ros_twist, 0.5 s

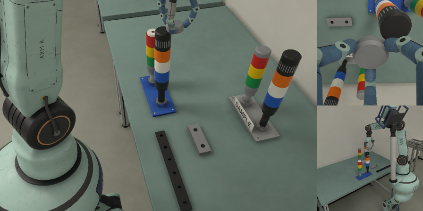R 348 207 369, 0 0 -100, 50 87 0, 42, tips 0 -28 145, 26 14 146, -26 15 146. Base. Camera 130 -485 804, 17 67 -73, 97 -23 1

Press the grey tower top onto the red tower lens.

twist: {linear: {x: -0.056, y: 0.225, z: -0.010}, angular: {x: 0.00, y: 0.00, z: 0.00}}
gripper: {position: 0.028}
thumb: {thumb_x: 0.000, thumb_y: 0.000, thumb_z: 0.000}
index: {index_x: 0.000, index_y: 0.000, index_z: 0.000}
middle: {middle_x: 0.000, middle_y: 0.000, middle_z: 0.000}
cmd_vel: {linear: {x: 0.000, y: 0.000}, angular: {z: 0.000}}
